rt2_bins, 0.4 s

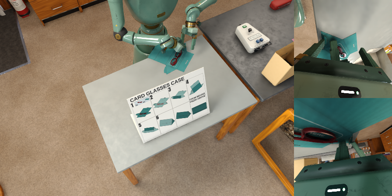R 341 71 16, -5 73 -68, -100 -7 -1, 0. L 361 81 44, 41 -34 -84, 91 6 42, 110. Base. Camera 1178 -553 1201, -45 17 -88, 45 89 -6

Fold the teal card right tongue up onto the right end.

0 128 128 128 128 128 128 250 120 127 135 128 128 128 0 128 128 128
